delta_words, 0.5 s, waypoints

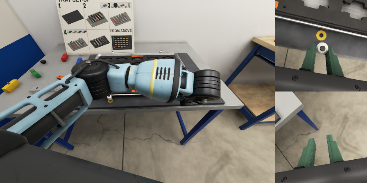R 547 292 127, 22 87 44, 90 -1 -43, 24. L 178 372 303, -1 86 51, 100 -1 3, 21. Base. Camera 432, 0 73 68, 100 0 0

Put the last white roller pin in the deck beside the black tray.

R right 0 L left 2 down 8 away 35 tipaway 0 close 7 B500500500
